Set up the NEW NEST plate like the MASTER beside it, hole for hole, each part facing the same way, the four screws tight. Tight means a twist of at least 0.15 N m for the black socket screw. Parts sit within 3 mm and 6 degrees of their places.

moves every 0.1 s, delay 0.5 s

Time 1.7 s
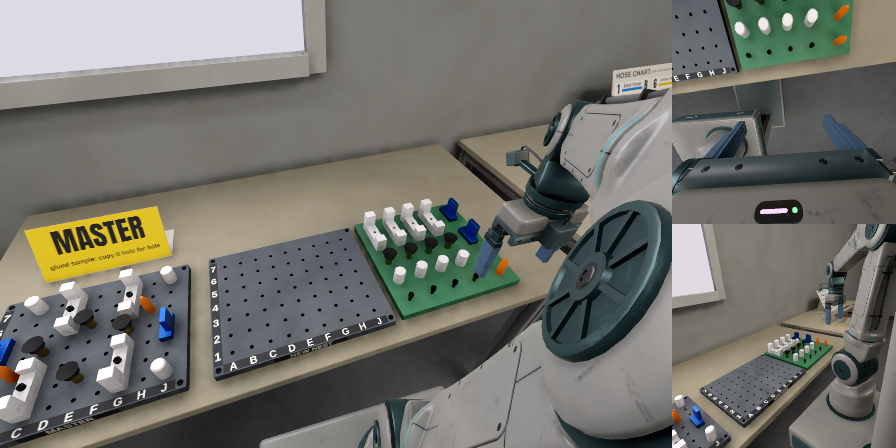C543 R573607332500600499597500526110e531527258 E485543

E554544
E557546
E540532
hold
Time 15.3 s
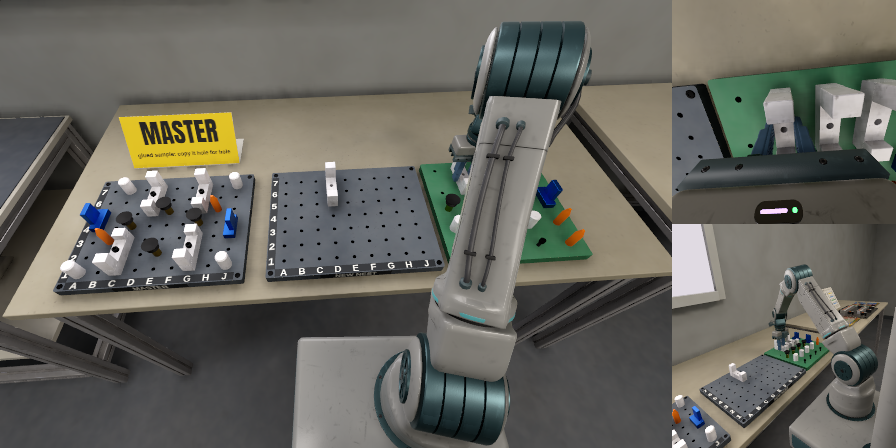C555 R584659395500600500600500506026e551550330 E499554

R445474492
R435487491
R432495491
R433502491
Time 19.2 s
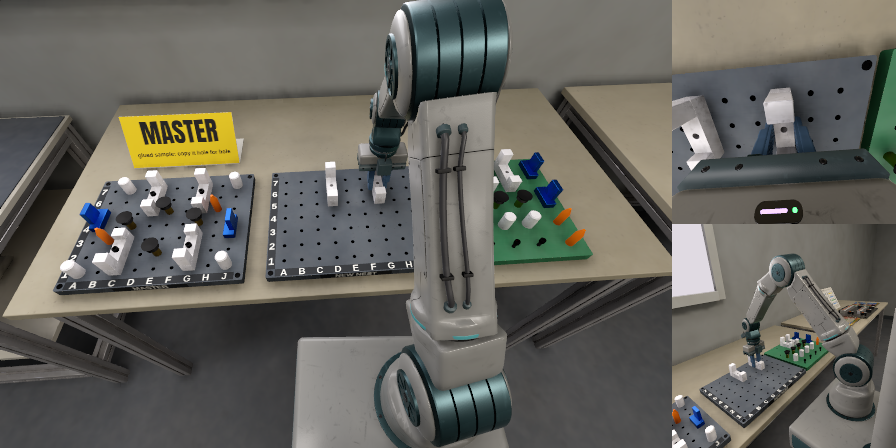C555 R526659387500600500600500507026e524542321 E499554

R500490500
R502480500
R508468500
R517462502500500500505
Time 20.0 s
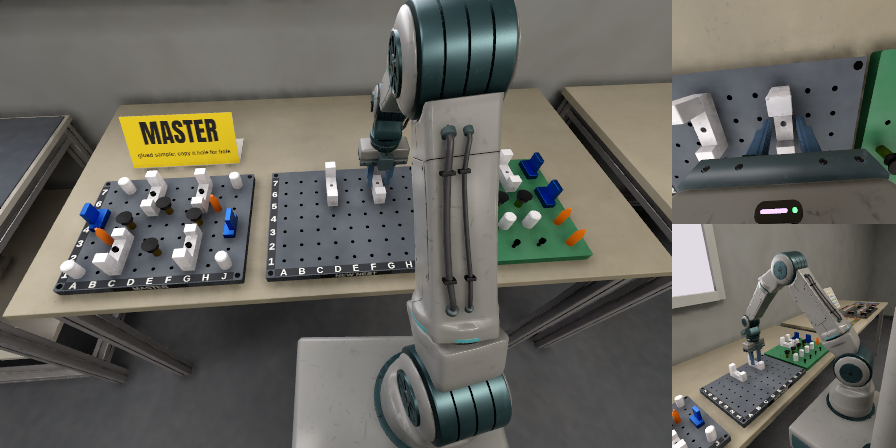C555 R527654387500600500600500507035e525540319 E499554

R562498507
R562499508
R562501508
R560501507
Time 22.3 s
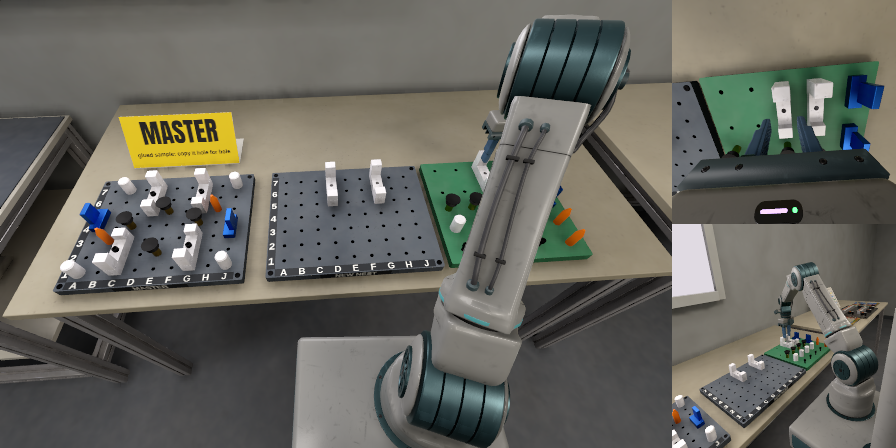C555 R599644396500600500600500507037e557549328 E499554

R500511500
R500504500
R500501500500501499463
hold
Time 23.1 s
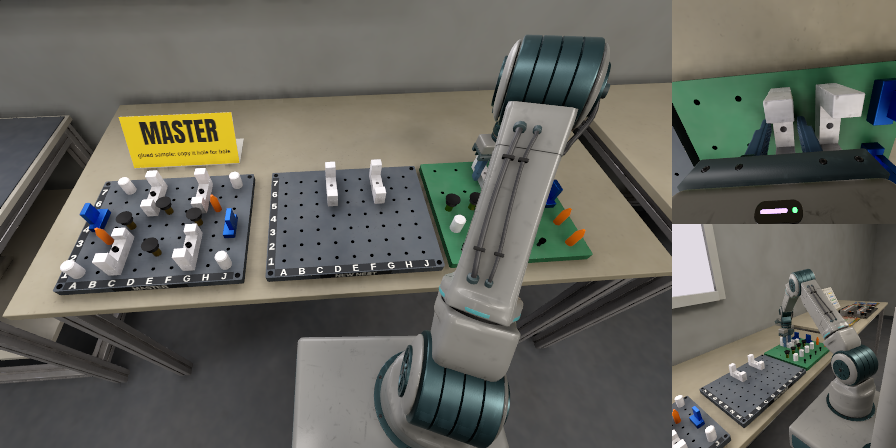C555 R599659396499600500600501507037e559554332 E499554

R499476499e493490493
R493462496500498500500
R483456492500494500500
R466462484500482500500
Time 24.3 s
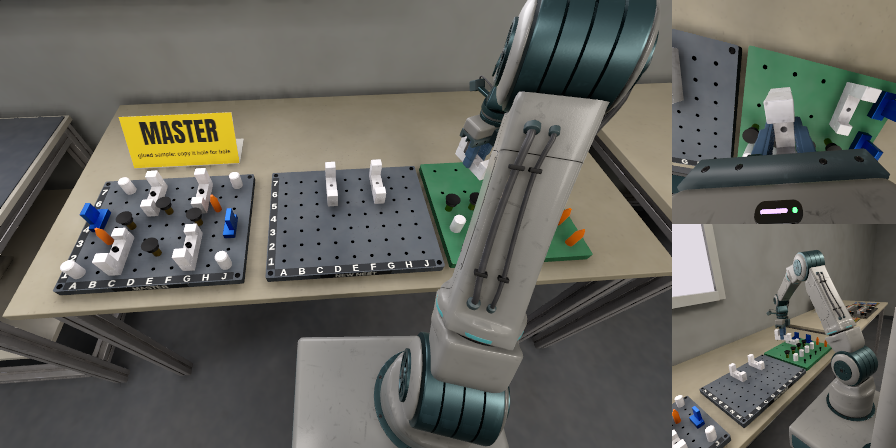C555 R579639387500600501589500545026e549538315 E499554

R456500480500454500500
R456500479500455500500
R456499479500455500500
R455499479500455500500
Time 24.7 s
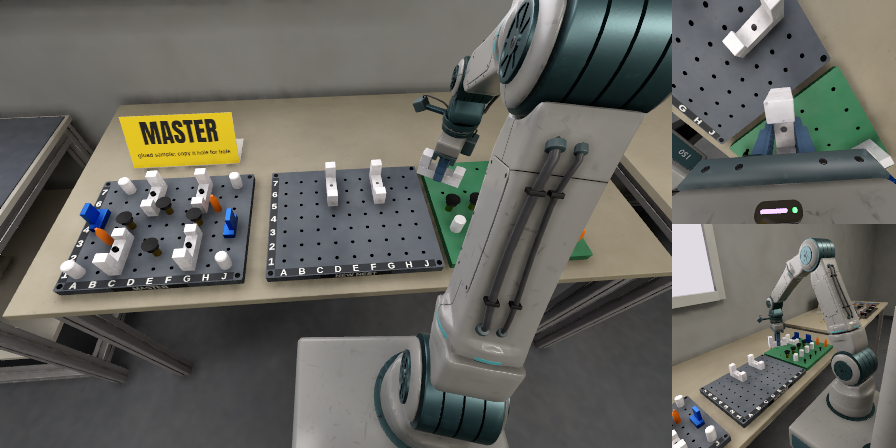C555 R558638376500600500542500591026e543531304 E499554

R454500478499455500500
R452500477500454500500
R449501476500454500500
R446503475500456500500
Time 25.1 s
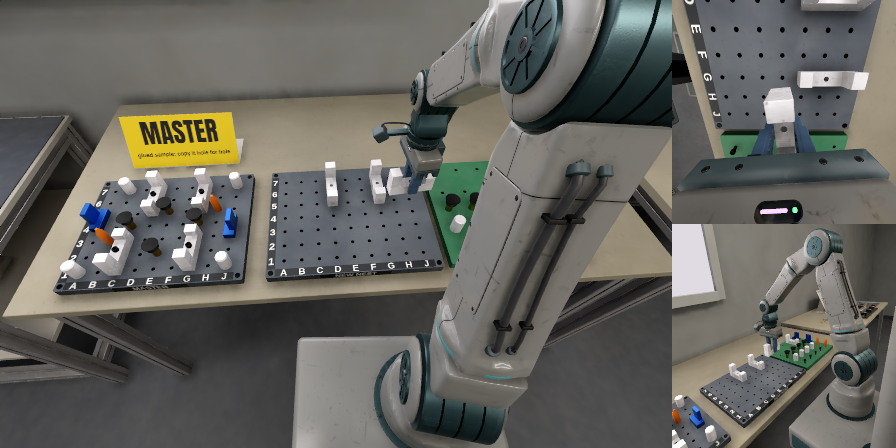C555 R537638366500600500467500595026e539527295 E499554

R444507474500459500500
R450514477500467501500
R459521480499476501500
R474527488499487500500
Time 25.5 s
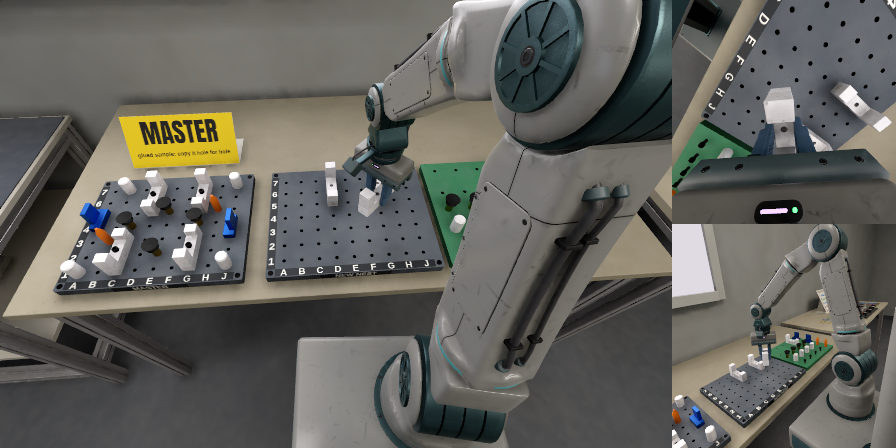C555 R517638357501600500415500553026e535525289 E499554

R486528494
R495522498500500501500
R499514499
R501506500
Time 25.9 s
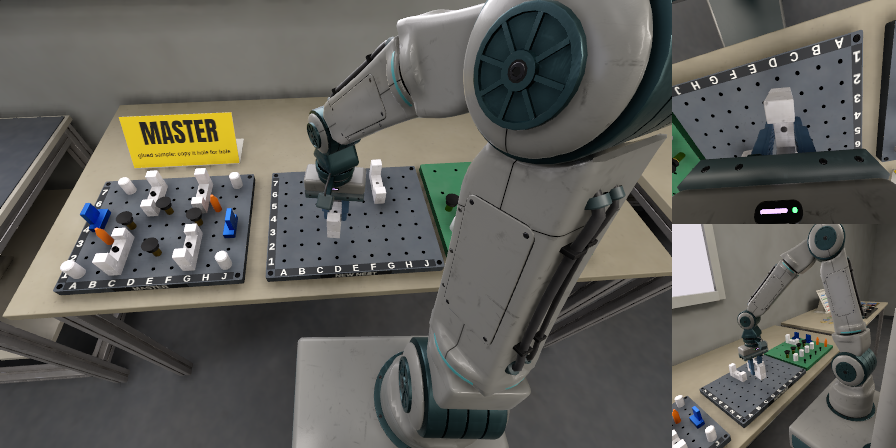C555 R497642348501600501400501505026e532525291 E499554

hold
hold
hold
R500500500
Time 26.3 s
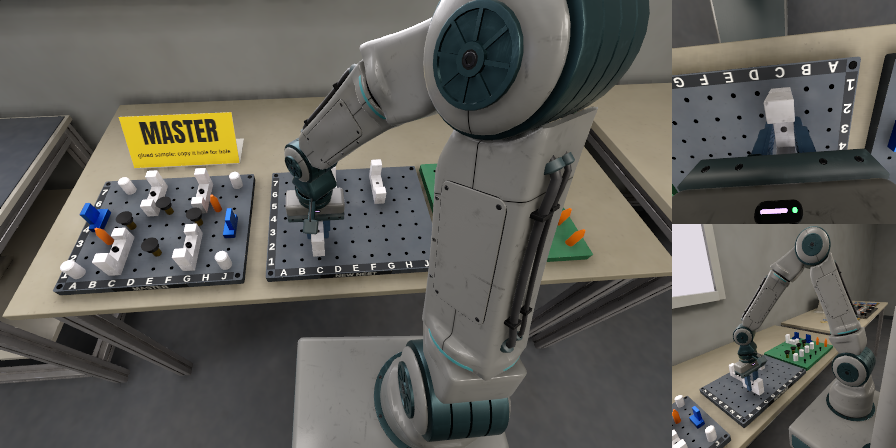C555 R489653344500600500400500493026e529529299 E499554

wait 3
R500500500
R500502501500499500500
R500504501
R500505500
R500505500
R500506500
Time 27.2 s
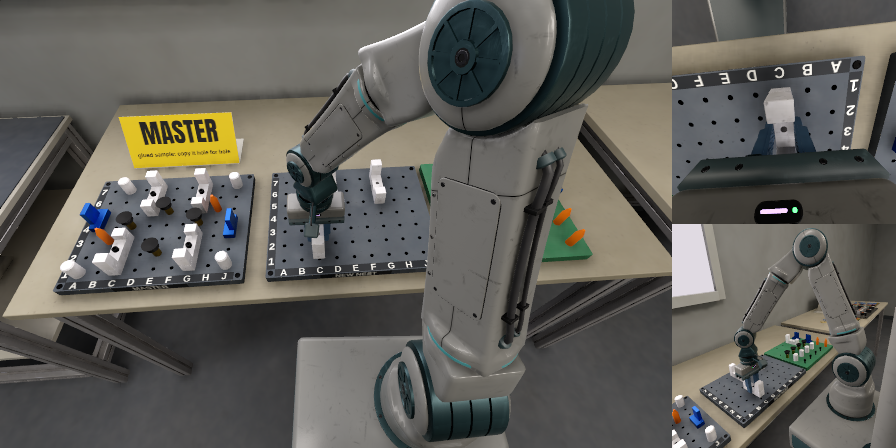C555 R489654344500600500400500494026e528529301 E499554

R500506500
R500505500
R500505500
R500505500
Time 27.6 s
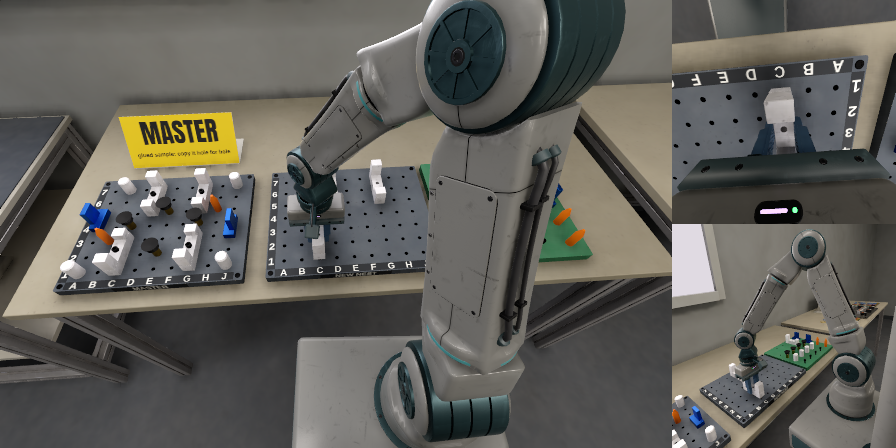C555 R489656344500600500400500493026e528530303 E499554

hold
hold
R500500500500500500500
hold
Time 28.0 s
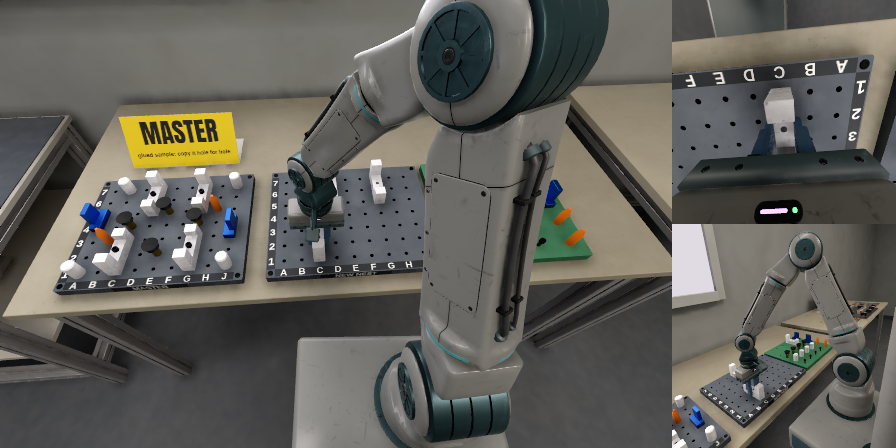C555 R489658344500600500400500493026e527531304 E499554

hold
hold
R500500500500500500515
R500500500500500500509
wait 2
R500498500
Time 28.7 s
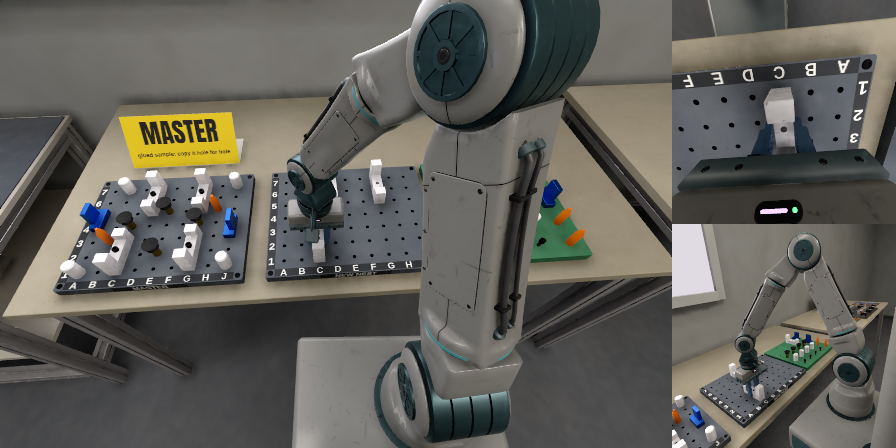C555 R489659344500600499400500493026e527531305 E499554

R500490500
R502479500
R509467503501502500500
R518460507501506500505
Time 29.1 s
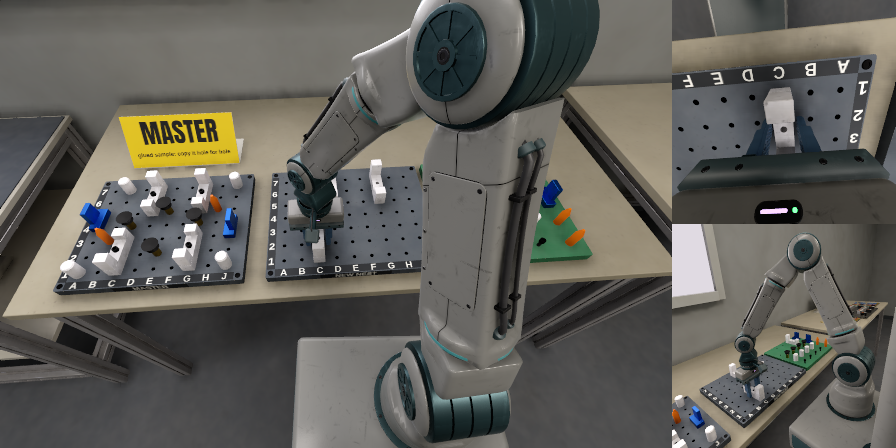C555 R489659344500600499400500493035e527531305 E499554

R535466514500515500500
R550477521499526500500
R559488525499534501497
R560495525500539500500
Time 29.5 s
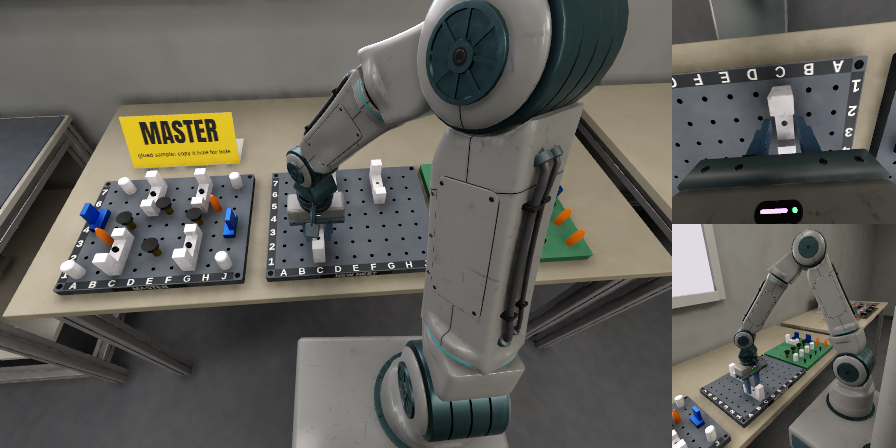C555 R490653344500600500400500493035e528530302 E499554

R559499524500542500500
R556500524500544500500
R554500523500544499500
R552500522500544499500
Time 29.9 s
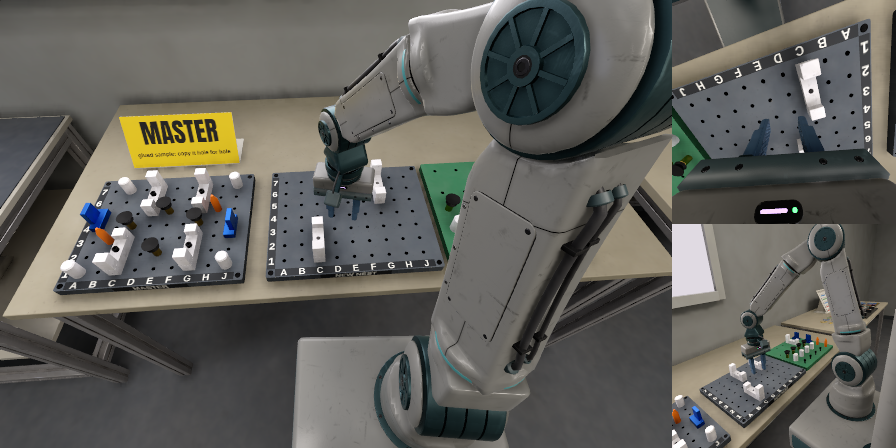C555 R509640353500600500404500528037e535525290 E499554

R550500521500544500500
R550500520500544500500
R549500520500544500500
R549500521500544500500
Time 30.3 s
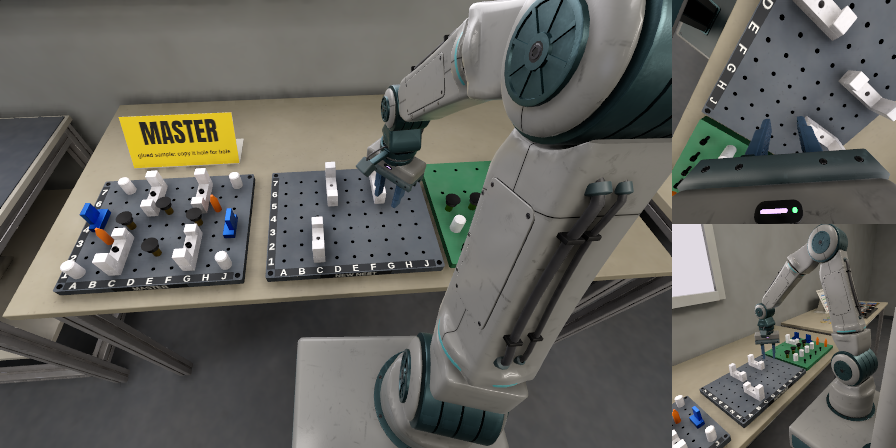C555 R531640362499600500433500574037e539526292 E499554

R550500521500544500500
R551500521500544499500
R552500522500544500500
R553500523500544500500
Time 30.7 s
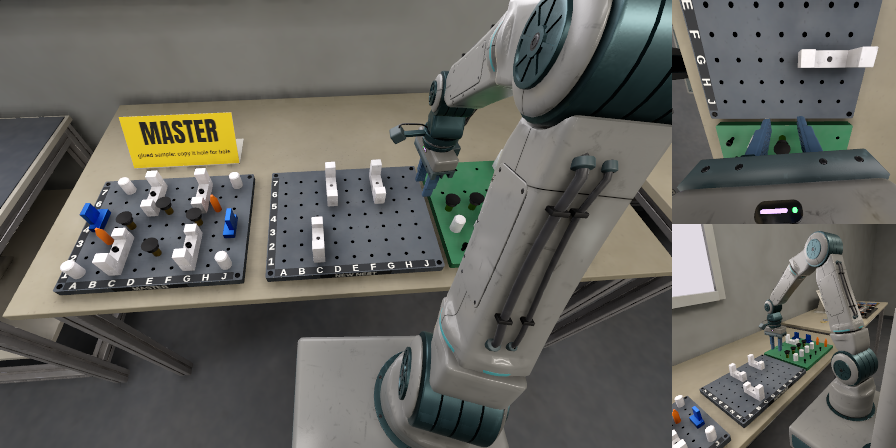C555 R552640371500600500492500600037e543529299 E499554

R556500523500543500500
R556500523500540500500
R553501522501534500500
R547503519501528499500
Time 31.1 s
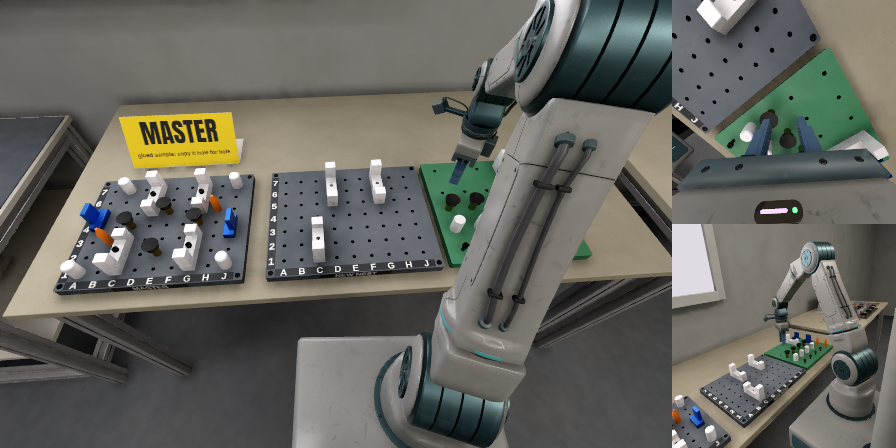C555 R576640381500600500561500579037e550535310 E499554

R537504516500520499500
R528504512500514500500
R519505508500509500500
R512505505501505500500
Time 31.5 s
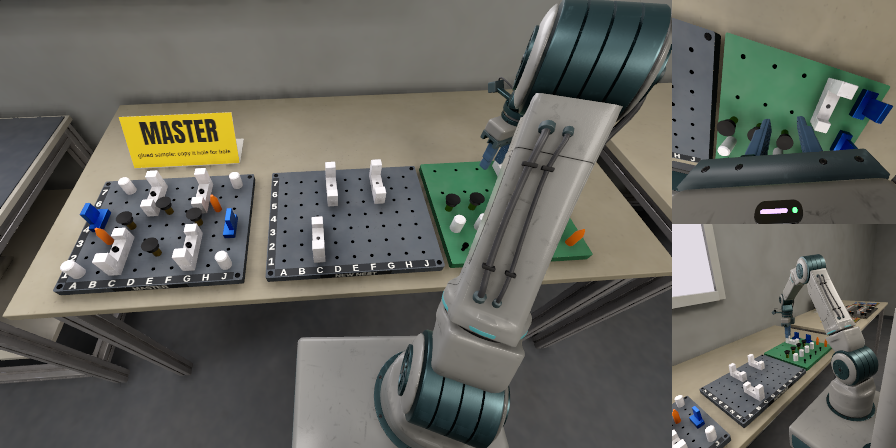C555 R597640389500600500593501537037e556542319 E499554

R505504502
R501502500500501500500
hold
hold
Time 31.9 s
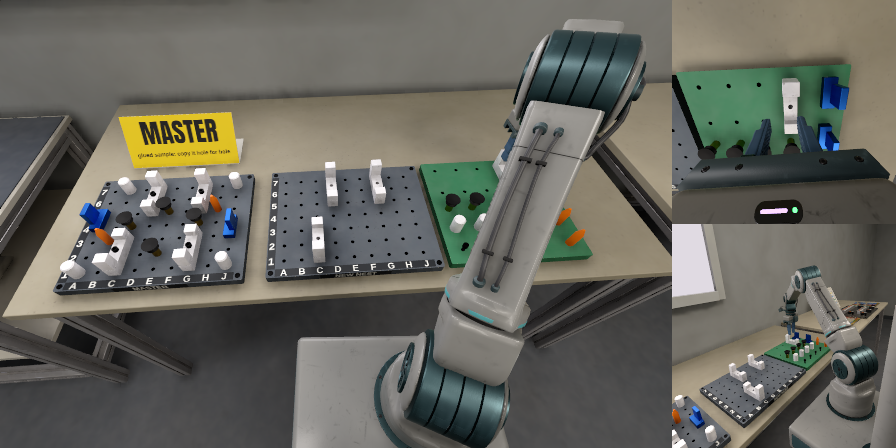C555 R612642395500600500600500510037e563551328 E499554

hold
R500505500
R499511501
R499520501e498507507
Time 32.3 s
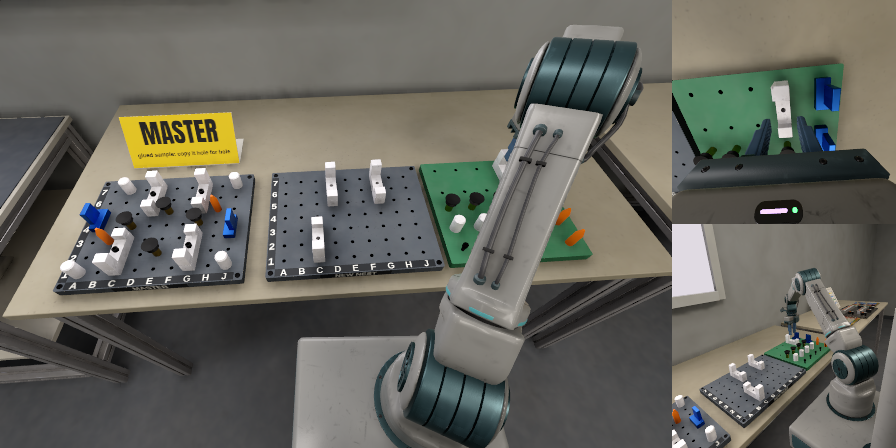C555 R614643396500600500600500506037e565554329 E499554

R499526501
R500529500
R501526500
R500518500
R500510500
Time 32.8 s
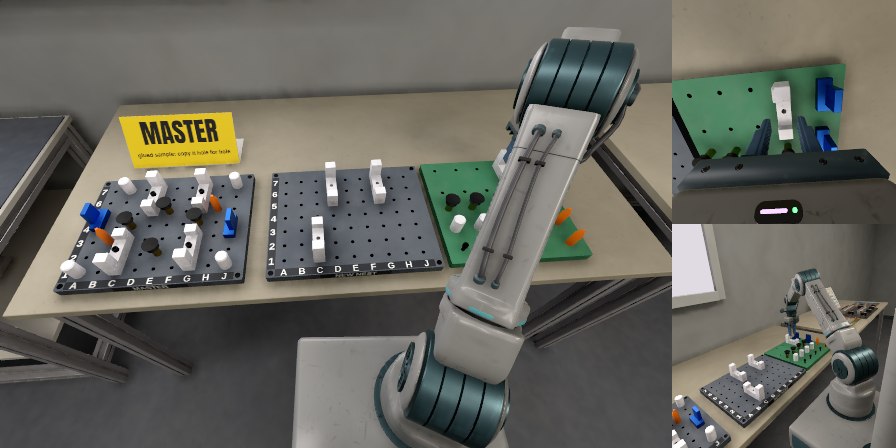C555 R613646397500600500600500506037e565556331 E499554

R500504500
R500502500500500500463
hold
R500500500
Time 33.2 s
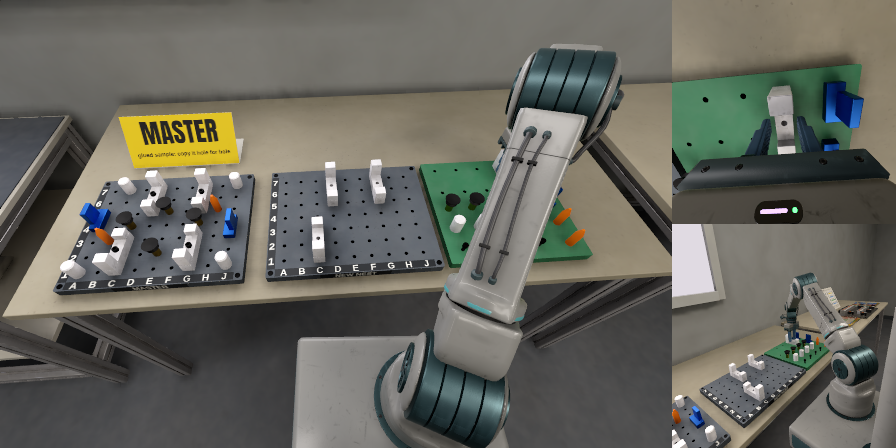C555 R613656397500600500600500507037e566559333 E499554

hold
R500498500
R500489500
R499476499
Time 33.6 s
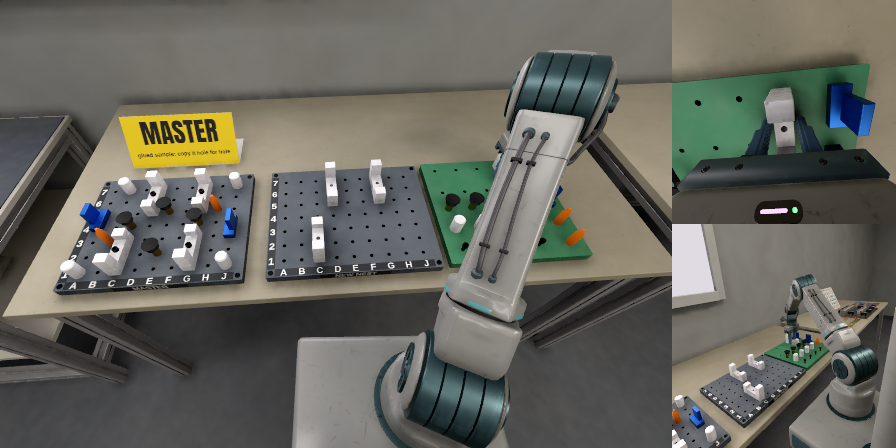C555 R613659397500600500600500507025e566560334 E499554

R494463496500501500500
R487457492500505500500
R471463483500519500500
R458474475500533500500
R454485473500541500500
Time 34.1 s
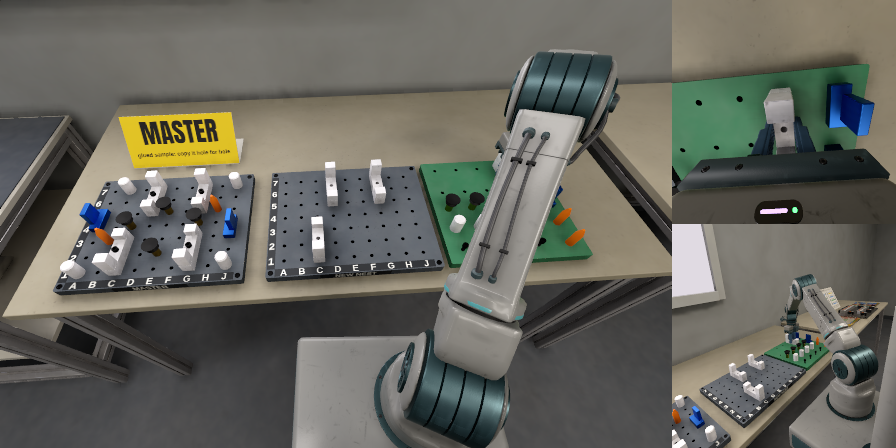C555 R613658397500600500600500507026e566559334 E499554

R457493475499544501500
R461498477499545501500
R463499478500545501500
R465499479500544501500
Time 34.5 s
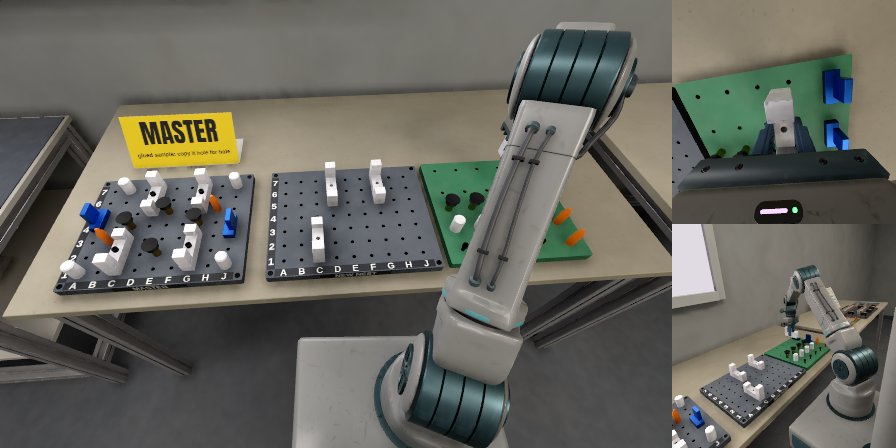C555 R605641392500600500599500488026e555545324 E499554

R466500480500544501500
R467500481499545501500
R467500480499545500500e475491483
R468500481500544500500e476492482
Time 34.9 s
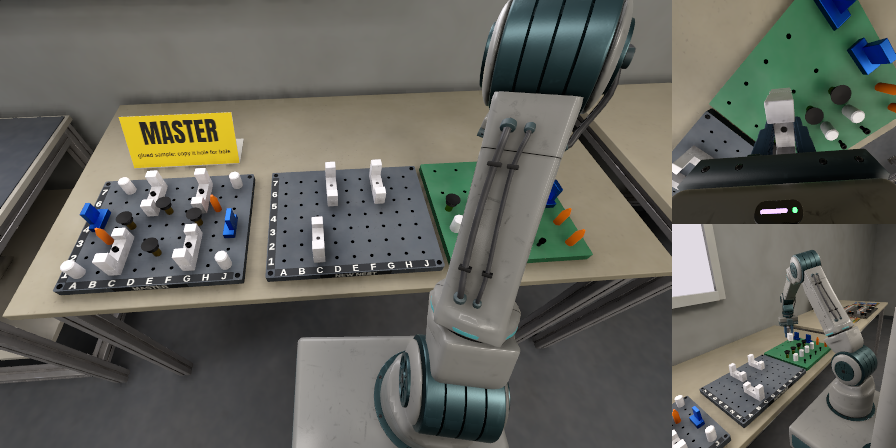C555 R589638382500600500577500437026e545539317 E499554

R467500481500544501500
R467500480500545501500
R466500480499545501500
R464500479499545500500
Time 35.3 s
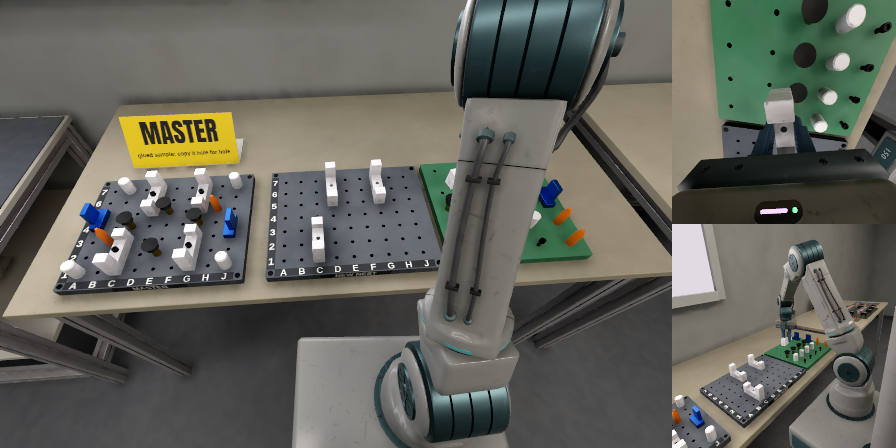C555 R574638374500600500522500403026e535533309 E499554

R462501478499545500500
R459503475500544501500
R457508474500543501500
R460515476499537500500
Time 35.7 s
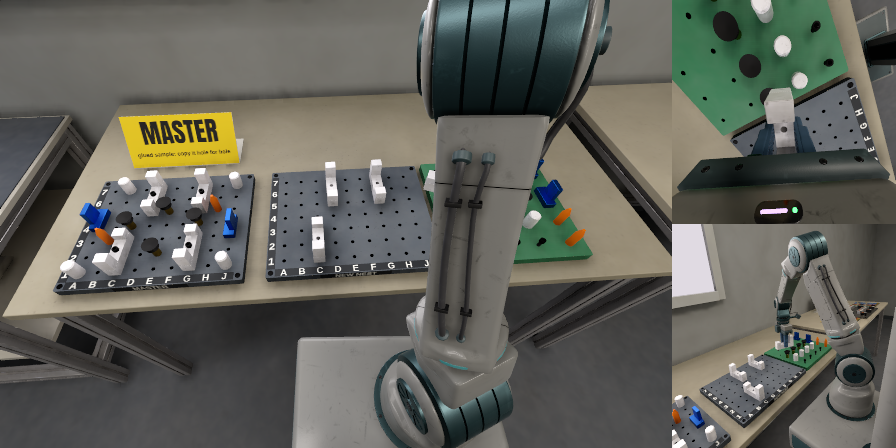C555 R560638365500600501458501409026e526530301 E499554

R465522480499528500500
R477526487500515500500
R489526493
R497521498500501501500
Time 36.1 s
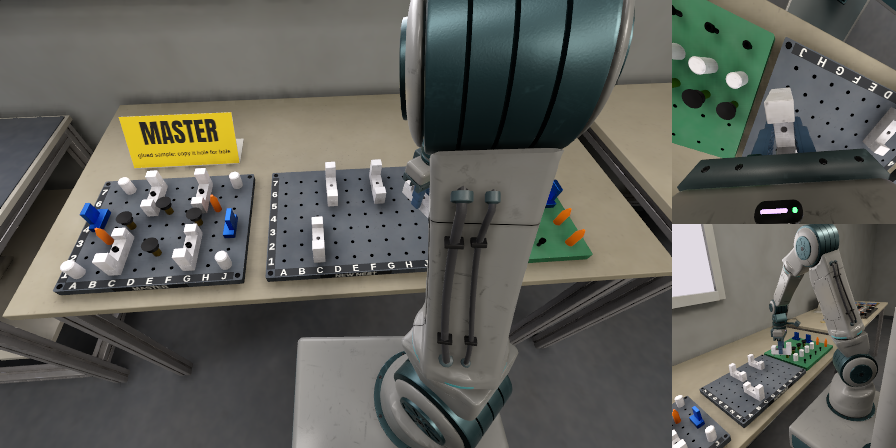C555 R544639356500600500412500453026e521526290 E499554

R499514500
R500506500500500500500
hold
hold
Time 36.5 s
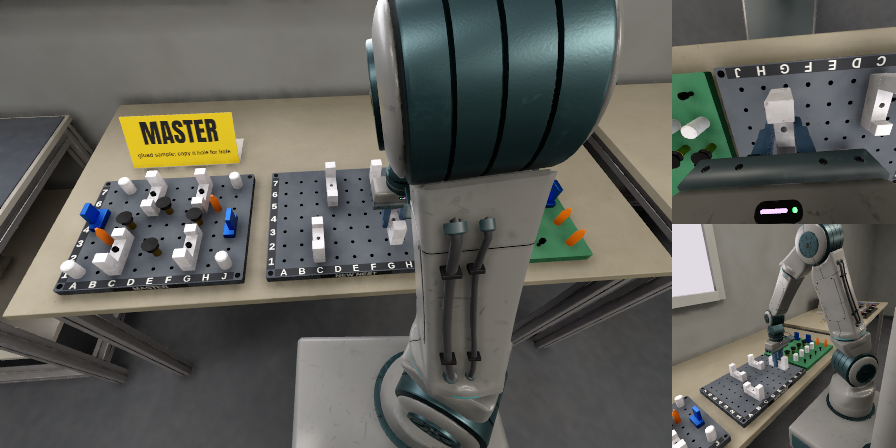C555 R530649347501600500400501493026e514527288 E499554

R500500500
hold
hold
hold
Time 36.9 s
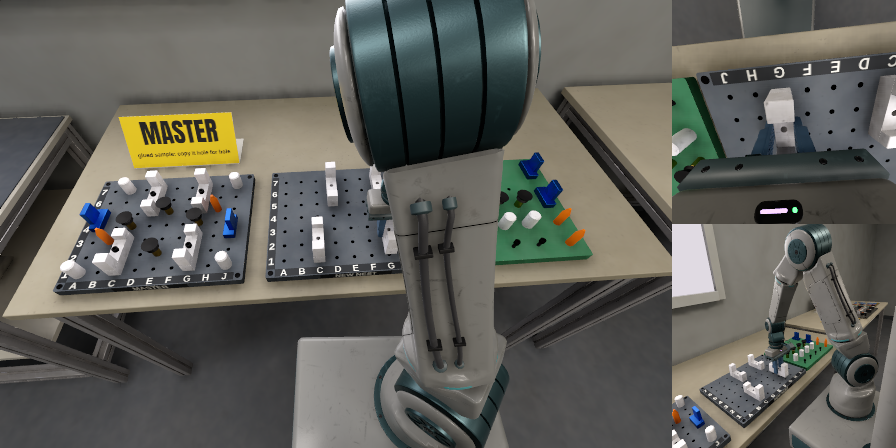C555 R529654347500600500400500494026e512529291 E499554

R501500500
R501502500
R500504500
R500505500
R500505500
R500505500
R500505500
R500505499
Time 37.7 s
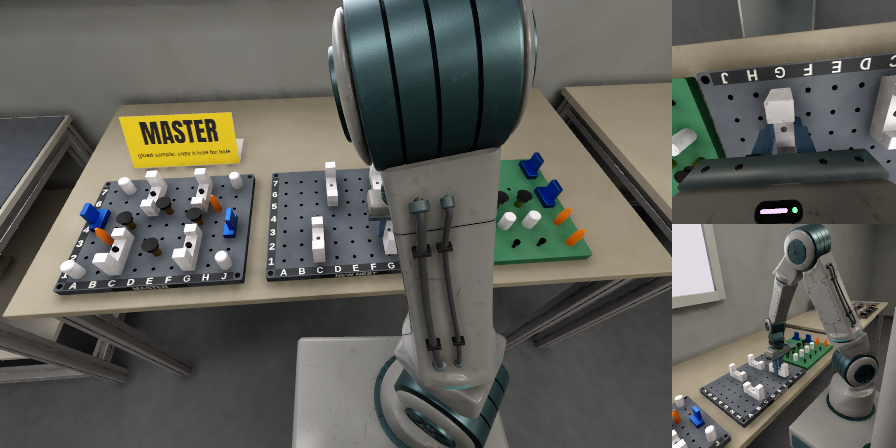C555 R529655347500600500400500493026e512529292 E499554

R500506499
R501505500
hold
hold
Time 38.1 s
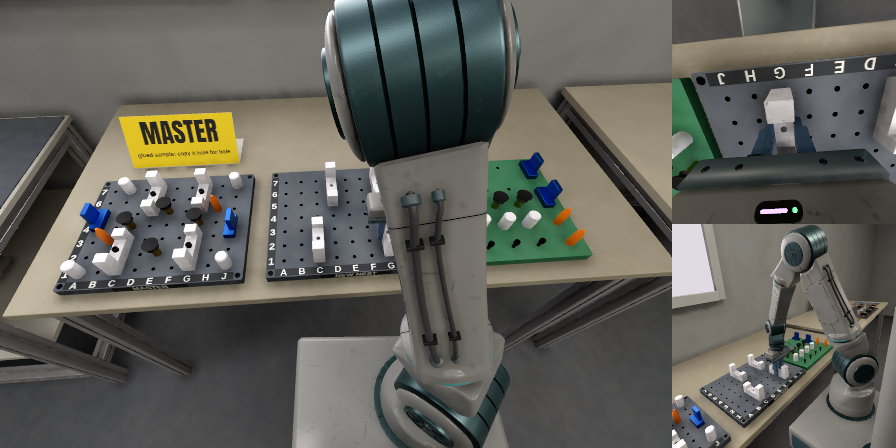C555 R529657347500600500400500493026e510530294 E499554

R500500500500500500500
hold
hold
hold
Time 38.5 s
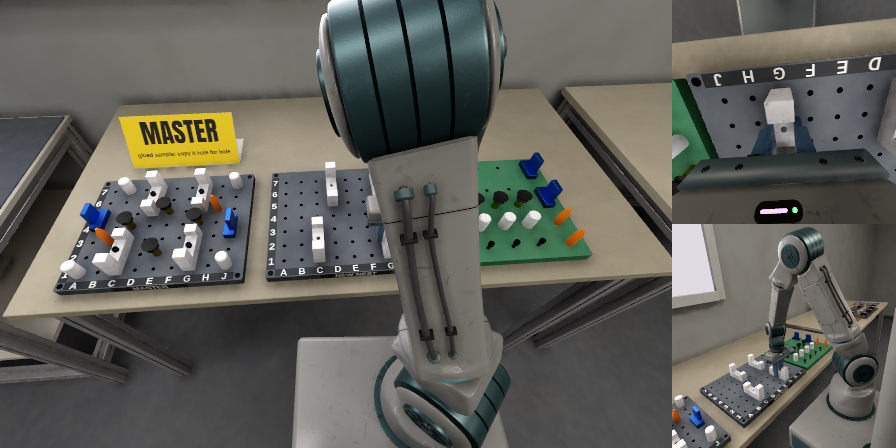C555 R529659347500600500400500494026e510531296 E499554

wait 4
R500500500500500500515
R500500500500500500509
R500499500
R500492500
R501482500501499500500
R505471499501497500500
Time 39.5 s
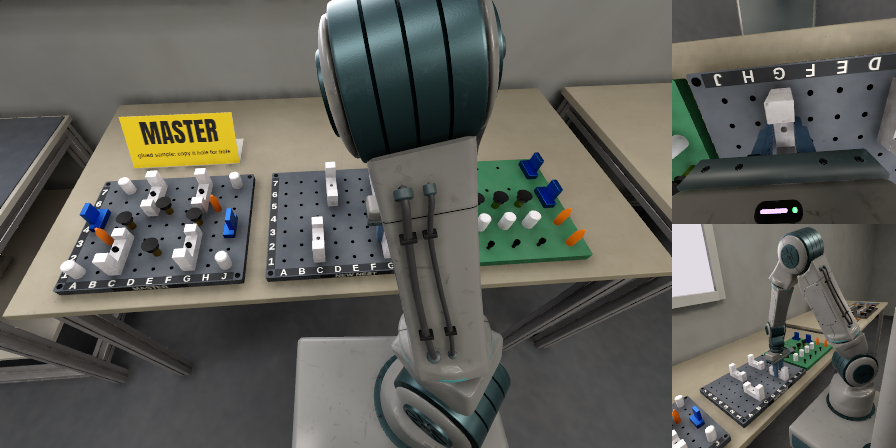C555 R529659347500600499400500494026e510531296 E499554

R510464498500494500489
R516468497500481500500
R521478496500466500500
R523487497500457500500
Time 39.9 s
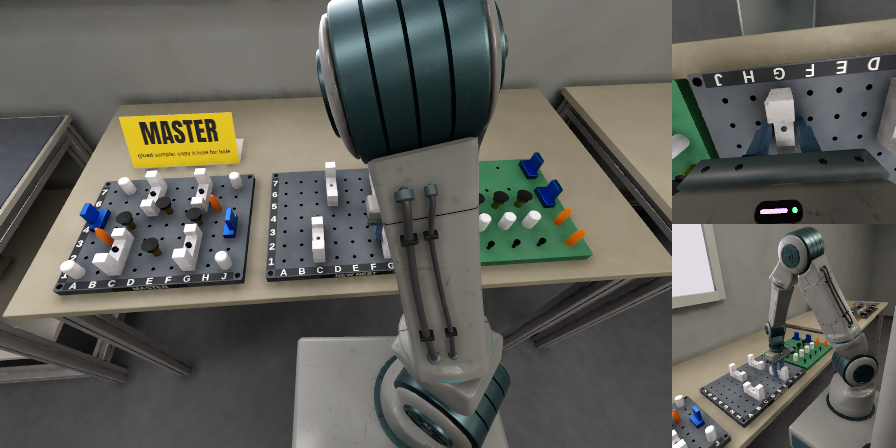C555 R529658347500600499400500494035e510530295 E499554

R522492497500455499500
R521495497500455499500
R520497497500455499500
R519498497500454499500
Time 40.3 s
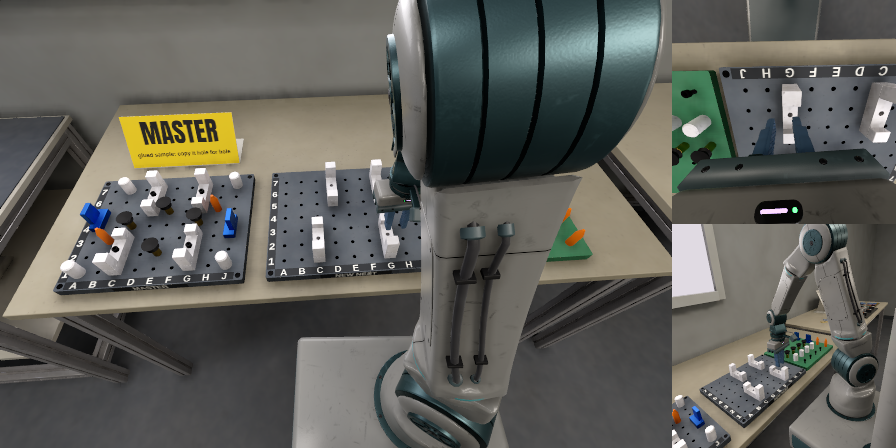C555 R533644346500600501402500480024e521525283 E499554

R518499497500454500500
R518499497500455500500
R518500498500455499500
R517500497500454499500
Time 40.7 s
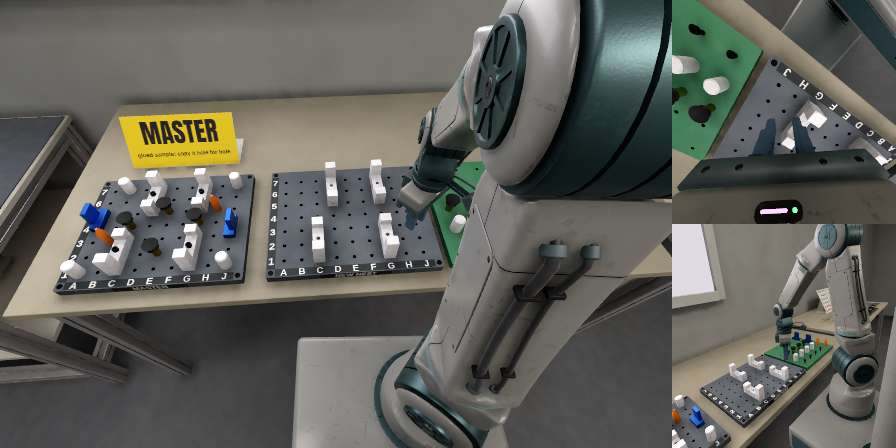C555 R542640345500600500434500425024e530523280 E499554

R518500497500454499500
R519500497500455500500
R519501497500455500500
R519502497500454499500
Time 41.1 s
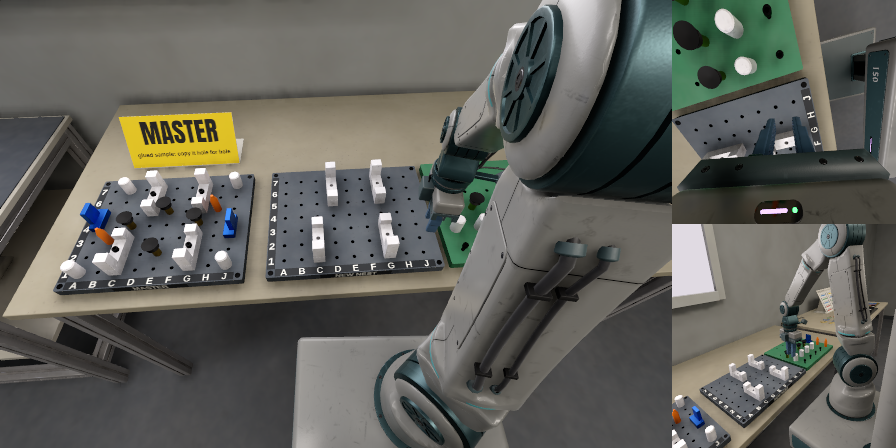C555 R550640343500600500495500400024e533523279 E499554

R521502497500454499500
R523502497500456499500
R524503496500458499500
R519505497500467500500
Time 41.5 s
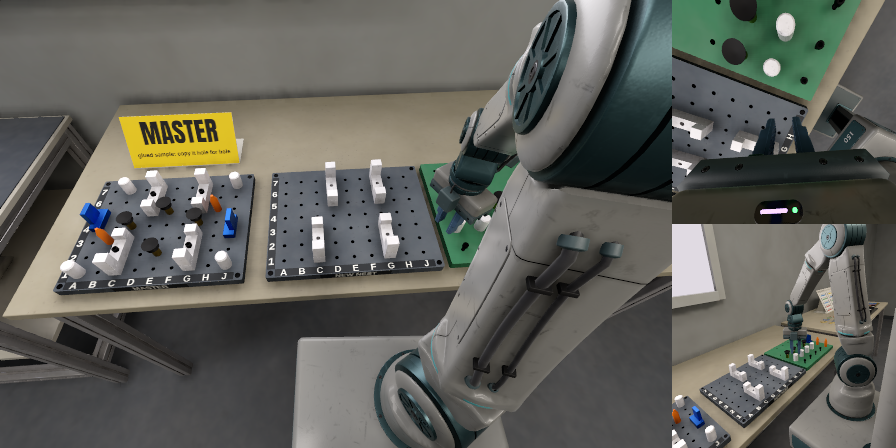C555 R558640342500600500558500418024e534523280 E499554

R512506498500478500500
R506505500500489499500
R502502500
hold
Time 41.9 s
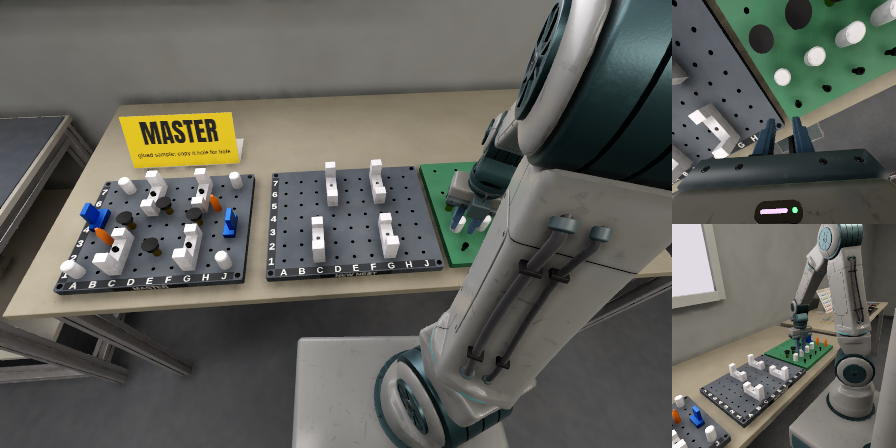C555 R567640341500600500596500471024e536523282 E499554

hold
hold
R500505500
R501510499
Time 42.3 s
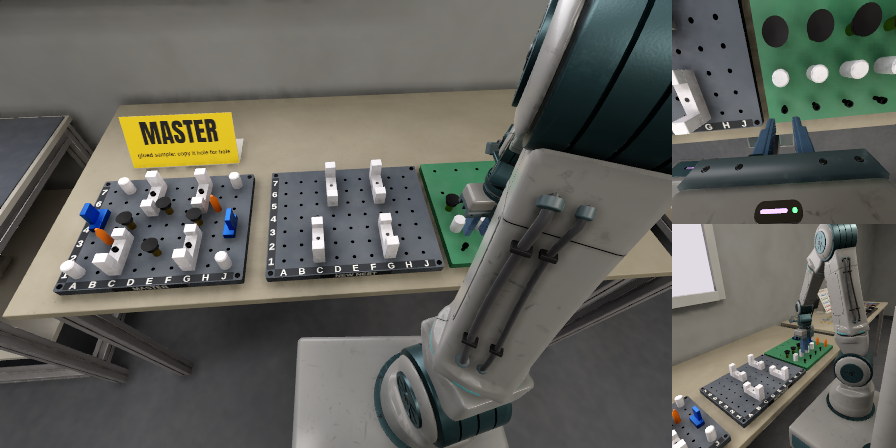C555 R572643340500600500600500506024e537524286 E499554

R501517500
R500522500e495507524
R500524500e496508525
R500522500e499508522
R501516499e501506515
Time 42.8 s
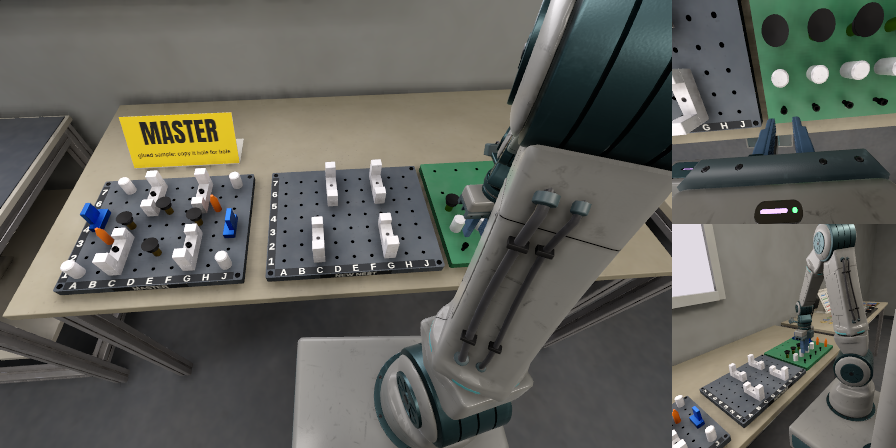C555 R573644340500600500600500506024e536524287 E499554

R500509500
R500504500
R499501500500500500476
hold
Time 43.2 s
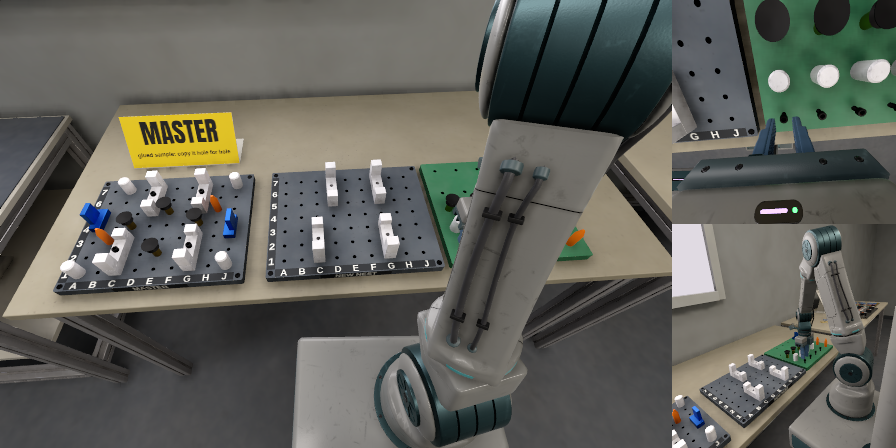C555 R573653340500600500600500506024e535527295 E499554

hold
hold
R500498500
R500489500
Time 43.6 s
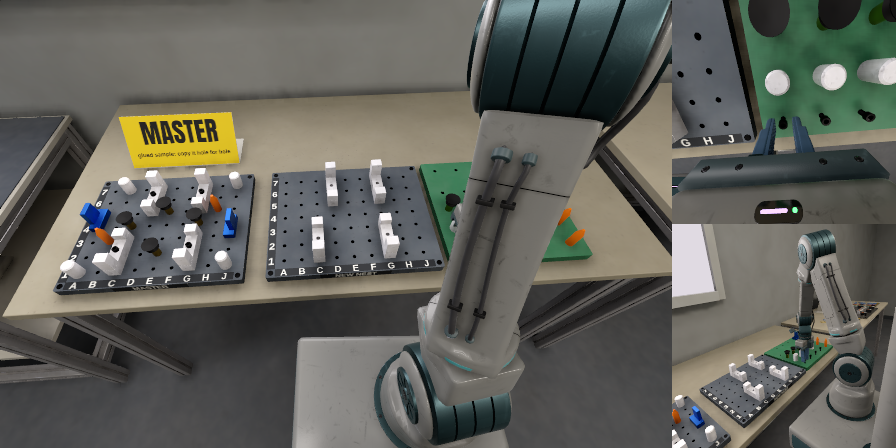C555 R573657340500600500600500506024e535529300 E499554

R500477500
R497464502
R491456505500497500500
R476460514500484500500
R462471522500469500500
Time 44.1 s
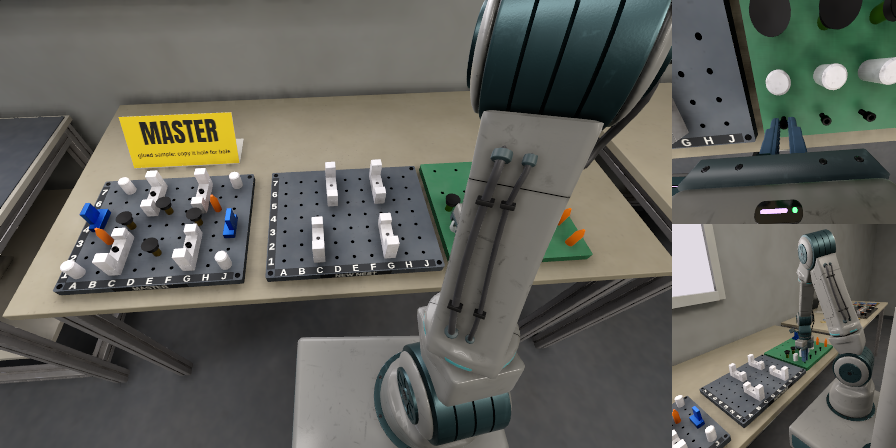C555 R573656340500600500600500506011e535529300 E499554

R455483526499460500500
R457491525500457500500
R462496523500456500500
R464499521500456500500
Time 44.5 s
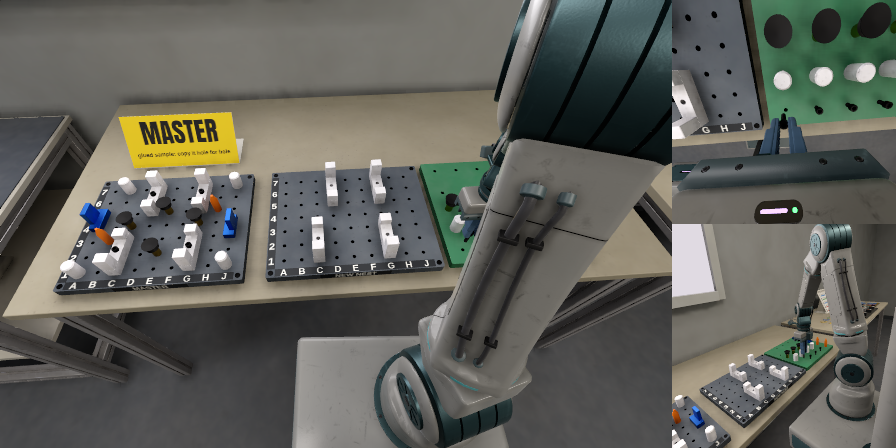C555 R571643341501600500600499508011e536524286 E499554

R465501520500456501500
R467500519500456501500
R468500519501456500500
R468500519501456500500
